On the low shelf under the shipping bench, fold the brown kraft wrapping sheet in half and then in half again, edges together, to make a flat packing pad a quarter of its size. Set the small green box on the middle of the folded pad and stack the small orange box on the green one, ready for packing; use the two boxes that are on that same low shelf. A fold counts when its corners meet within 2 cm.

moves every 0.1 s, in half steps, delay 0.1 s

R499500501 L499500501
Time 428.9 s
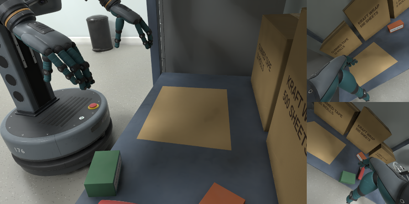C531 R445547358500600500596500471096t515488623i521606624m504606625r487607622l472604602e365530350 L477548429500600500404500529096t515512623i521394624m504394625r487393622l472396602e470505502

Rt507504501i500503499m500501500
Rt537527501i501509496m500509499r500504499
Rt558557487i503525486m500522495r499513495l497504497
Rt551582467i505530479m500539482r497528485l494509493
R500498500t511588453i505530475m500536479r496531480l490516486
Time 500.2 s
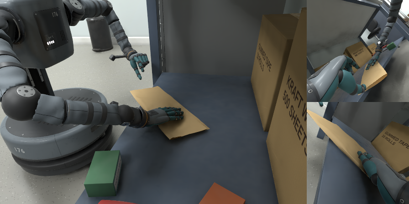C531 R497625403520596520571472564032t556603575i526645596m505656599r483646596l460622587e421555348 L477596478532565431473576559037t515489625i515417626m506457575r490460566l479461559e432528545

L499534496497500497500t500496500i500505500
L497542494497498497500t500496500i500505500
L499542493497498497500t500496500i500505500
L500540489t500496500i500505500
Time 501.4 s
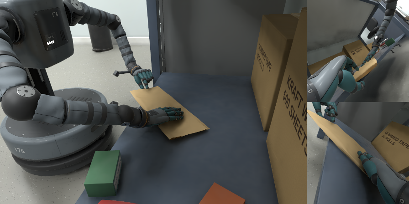C531 R497625403520596520571472564032t556603575i526645596m505656599r483646596l460622587e421555348 L482611466534561429474579556023t515480624i515427625m506457574r490460566l479461560e442545537

L501498496
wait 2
Lt500496500i500502500
Lt500494500i500504500
Li500504500
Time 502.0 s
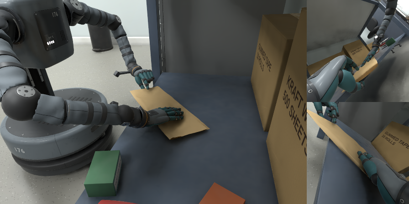C531 R497625403520596520571472564032t556603575i526645596m505656599r483646596l460622587e421555348 L483611465534561429474579556020t515477625i515428625m506457574r490460566l479461560e442545537

Lt500495500i500504500
Lt500496500i500504500
Lt500496500i500504500
Lt500496500i500504500
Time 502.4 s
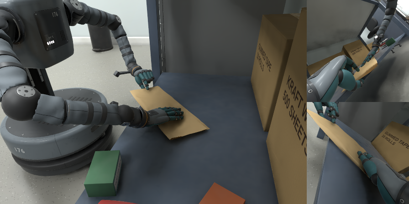C531 R497625403520596520571472564032t556603575i526645596m505656599r483646596l460622587e421555348 L483611465534561429474579556013t515472625i516432625m506457574r490460566l479461560e442545537

Lt500496500i500504500
Lt500496500i500504500
Lt500495500i500504500
Lt500495500i500505500
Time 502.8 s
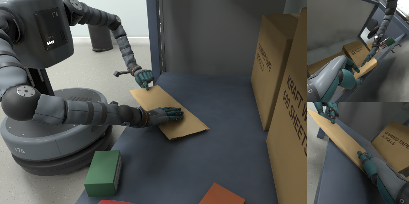C531 R497625403520596520571472564032t556603575i526645596m505656599r483646596l460622587e421555348 L483611465534561429474579556005t515467625i516437625m506457574r490460566l479461560e442545537

Lt500495500i500505500
Lt500495500i500505500
Lt500495500i501505500
Lt500495500i501505500
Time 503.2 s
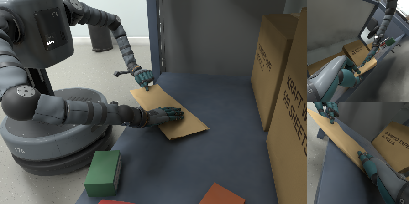C531 R497625403520596520571472564032t556603575i526645596m505656599r483646596l460622587e421555348 L483611465534561429474579556000t515462625i516442626m506457574r490460566l479461560e442545537

Lt500494500i501505500
Lt499494500i500505500
Lt500494499i501507499
Li501508498
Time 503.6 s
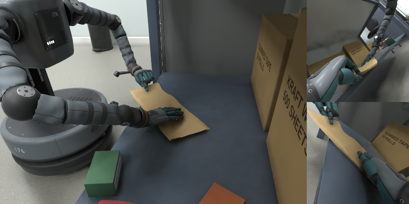C531 R497625403520596520571472564032t556603575i526645596m505656599r483646596l460622587e421555348 L483611465534561429474579556000t515459626i516444627m506457574r490460566l479461560e442545537

Lt500492498i501507498
Lt501485496i502511497m500500498r500500498l500500498
Lt501480493i502516494m500500497r500500497l501500497
Lt501478493i503519493m500500497
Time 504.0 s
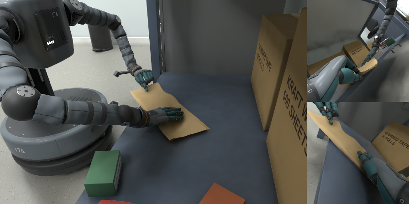C531 R497625403520596520571472564032t556603575i526645596m505656599r483646596l460622587e421555348 L483611465534561429474579556000t515458626i517445627m506457573r490460565l478461559e442545537

Lm500500497r500500497l501499497
Lm500500497r500500497
Lm500500497l501500498
Lm500500497r500500497l500500498
L499496499m500500497l500500498
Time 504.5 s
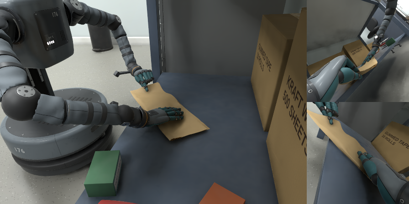C531 R497625403520596520571472564032t556603575i526645596m505656599r483646596l460622587e421555348 L483611465534561429474579556000t515457626i516444627m506456570r490460561l479460555e442545537

L500482494m500500497r500499497l500500498
L504464490503500500500m500500497l500499498
L506450486504500501500r500499498l500499498
L507442482503500503500m500500497
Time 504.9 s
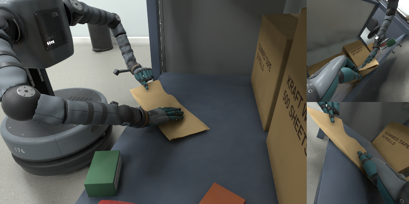C531 R497625403520596520571472564032t556603575i526645596m505656599r483646596l460622587e421555348 L483606463533563430474578557000t515457626i516444627m506455567r490459558l479460553e441540539

L512438475504500501500r499499499l500499499
L513436468506500503500m500500497r499499499l500499499
L515438464507500504500
L519442459508500503500r500499499
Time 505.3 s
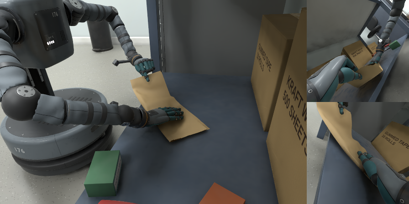C531 R497625403520596520571472564032t556603575i526645596m505656599r483646596l460622587e421555348 L486593457532566432472575560000t515457626i516444627m506455564r490458556l478458551e438533542

L522446454508500503500
L521450449510500504500
L524454444514500506500r500499500
L524460444515500507500
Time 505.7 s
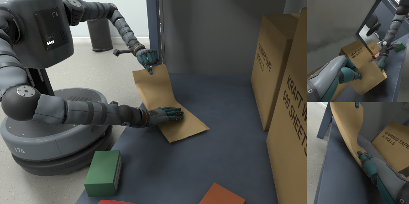C531 R497625403520596520571472564032t556603575i526645596m505656599r483646596l460622587e421555348 L490583449530571436470570564000t515457626i516444627m506455564r490457556l478458551e440532542

R494510503 L522470454515502507500t502480493
R496510507497500506500 L519478465515502507500
R494510511497502506500 L520480469514502506500
R494512514497502506500 L518484472514504506500
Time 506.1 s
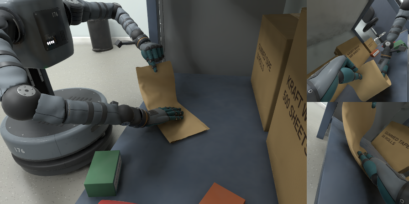C531 R497625404520596520571472564032t556603575i526644596m505656599r482646596l460622587e421555348 L495576439524580445467560573000t515457626i516444627m506455563r490457556l478458551e447531538

R494510517497502506500 L516486479513504504500
R491510520497502506500e518490510 L516486485513504504500
R491510520 L517488486513504504500
R491510522497502506500 L516488488514504503500
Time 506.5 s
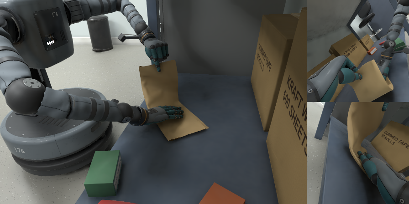C531 R496625407521596520574471561032t556603575i526644596m504656599r482646596l460622587e424552348 L499573434518587454467550580000t515458626i516444627m506455563r490457556l478458551e458516529

R491510525497504506500 L513492490514506503500
R493510521496504504500 L514492492514506503500e519438454
R493510521494504506500 L514492492513506504500e515458461
R491510525494504506500 L513494493515508505500e513468465
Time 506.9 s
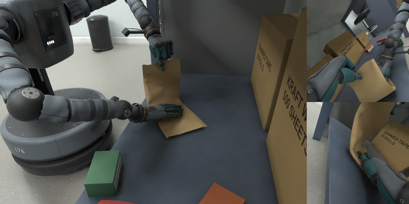C531 R496625411522596520575471559032t556603575i526644596m504656599r482646596l460622587e421558350 L502572432515591461468541585000t515457626i516444627m506455563r490457556l478458551e462505521

R491510537497506506500 L516496493520510506500e515468458
R492510544497508506500 L517498492525512509500e517468448
R491510548496510504500 L516502493530514508500e518470438
R490510551496512504500 L517504495531516506500e517476437
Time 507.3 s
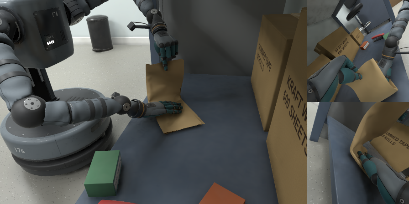C531 R496625417522596518579471555032t556603575i526644596m504656599r482646596l460622587e418566355 L505571431507596474474527593000t515457626i516444627m506455563r490457556l478458551e465498512

R490510554497512506500 L513506493531516506500e517482434
R492510552496512507500 L509510492531516506500e518492435
R493510548494512506500 L507512493530516505500e517502442
R493510545496510504500 L506514494527514502500e514506448
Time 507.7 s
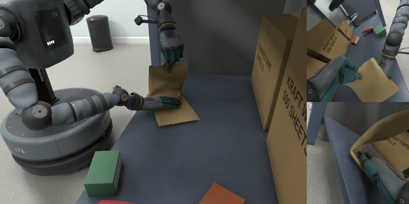C531 R495625428524596516584472547032t556603575i526644596m504656599r482646596l460622587e415575365 L508573431500600497485503599000t515457626i516444627m506455563r490457556l478458551e469493498

R492510541497508506500 L501512496523512500500e511508459
R492510535497508506500 L500508497520510500500e509512472
R492510524 L500506500511506500500
L500502500
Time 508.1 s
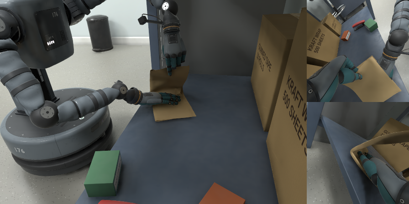C531 R495625437525596514587471540032t556603575i526644596m504656599r482646596l460622587e414580374 L509576430499599516495484599000t515457626i516444627m506455563r490457556l478458551e471495490

L499500499500502500500
hold
hold
R496496499
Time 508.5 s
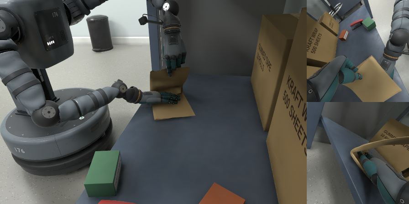C531 R495625438526596513587471539032t556603575i526644596m504656599r482646596l460622587e414580375 L509576430499598517497483598000t515457626i516444627m506455563r490457556l478458551e472496489

R496482496
R496470484
R492462472499502504500
R477466467497510506500
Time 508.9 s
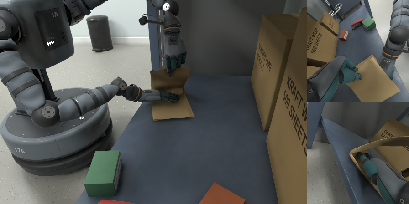C531 R494622436524596512588474540030t556603575i526642599m505654602r482643599l460622587e414579372 L509576430499599517497483598000t515457626i516444627m506455563r490457556l478458551e472496489

R458472468494518508500
R457482472494516508500
R478492485497508503500
hold
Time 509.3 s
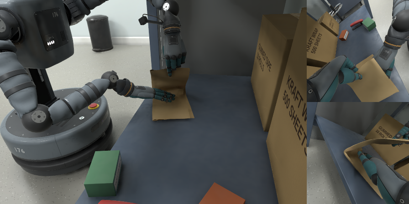C531 R486615428519598507593479531029t556603575i526642599m505654602r482643600l460622587e409580368 L509576430499599517497483598000t515457626i516444627m506455563r490457556l478458551e471495489

hold
R479502487500504500500
R457504472500506500500
R448506466500508500500
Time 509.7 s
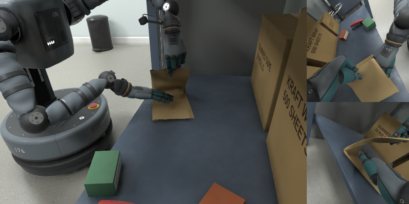C531 R483616426520598506593479529029t556603575i526642599m505654602r482643600l460622587e405581365 L509576430499599517497483598000t515457626i516444627m506455563r490457556l478458551e472496489

R454510469500508500500
R469524480
R485534490
R494534497
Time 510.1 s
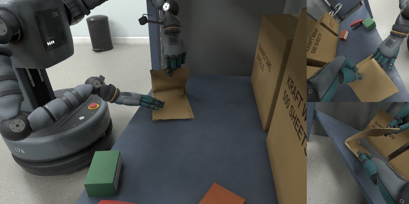C531 R475619421520598506594479525029t556603575i526642599m505654602r482643600l460622587e397581362 L509576430499599517497483598000t515457626i516444627m506455563r490457556l478458551e472496489

R497528500
R497516500
hold
hold
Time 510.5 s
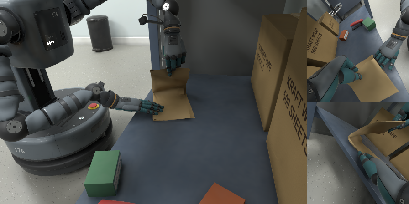C531 R475623421522597506594477525031t556603575i526643597m504655600r482644598l460622587e395582363 L509576430499599517497483598000t515457626i516444627m506455563r490457556l478458551e472496489

hold
L500512486506500500500
L502526470514500500500e512524455
L502538459520502500500e514538439
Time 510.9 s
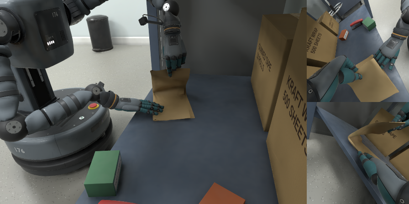C531 R475623421522597506594477525031t556603575i526643597m504655600r482644598l460622587e395582363 L509577429499598519497481598000t515457626i516444627m506455563r490457556l478458551e472496487

R497508500 L504544455521502499500e514548428
L501552455521500499500e510556429
L499560459518500499500e507566432
L499564462516500499500e501574438
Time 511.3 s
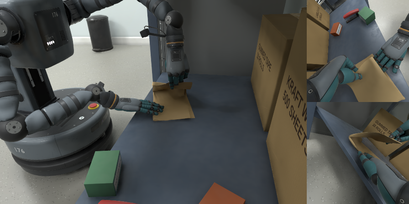C531 R475623421522597506594477525031t556603575i526643597m505655600r482644598l460622587e395582363 L510589419498593536498464593000t515457626i516444627m506455563r490457556l478458551e475510469

L499562467514500497500e495574443
L499558479510500499500e492568460
L499550487e492558477
L500540492e492544486
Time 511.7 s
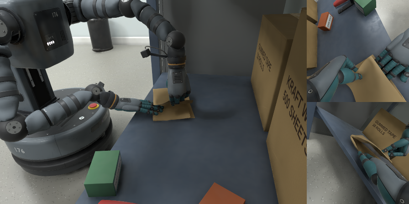C531 R475623421523597506594477525031t556603575i526643597m504655600r482645598l460622587e395582363 L510602414498590544497456590000t515457626i516444627m506455563r490457556l478458551e474525460

L500528494e493530487
L499516499e497518494
hold
hold
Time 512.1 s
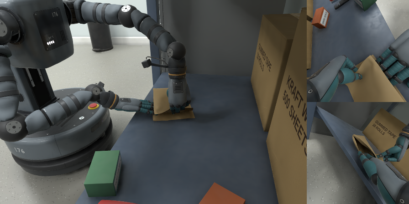C531 R475623421523597506594477525031t556603575i526643597m504655600r482645598l460622587e395582363 L510608413499590544498456590000t515457626i516444627m506455563r490457556l478458551e473529458

hold
L499506499
L497512494499500499500
L496516496
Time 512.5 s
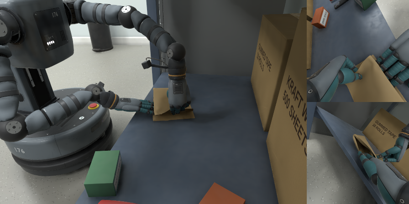C531 R475623421522597506594477525031t556603575i526643597m504655600r482645598l460622587e395582363 L510609412499590544497456590000t515457626i516444627m506455563r490457556l478458551e473530458

L497514500e497520500
L499514501
R497506500
R494496500
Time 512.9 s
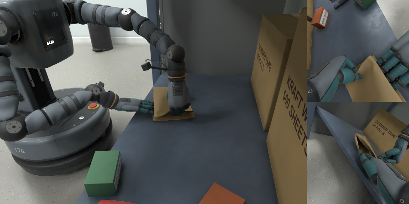C531 R475623421522597506594477525031t556603575i526643597m504655600r482645598l460622587e395582363 L510609411499590543497457590000t515459626i516446626m506455563r490457556l478458551e473532458

R489488500
R476486501
R460490499 L497512506500500500500
R446492499
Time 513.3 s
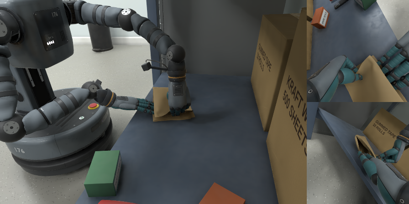C531 R469621420520598506594479525030t556603575i526642599m505654602r482643600l460622587e392582361 L510610411499590543497457590000t515459626i516447626m506455563r490457556l478458551e473531458

R439494500e459494484
R441494499e459494484
R446492502e462496489
R469486511500500500500e482500501
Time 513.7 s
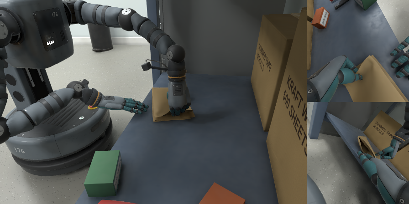C531 R458620420520598506594479525029t556603575i526642599m505654602r482643600l460622587e384581358 L510610411499590543497457590000t515459626i516447626m506455563r490457556l478458551e473531458

Re499502504
R501496504
hold
R500500500 L500500500500500500500
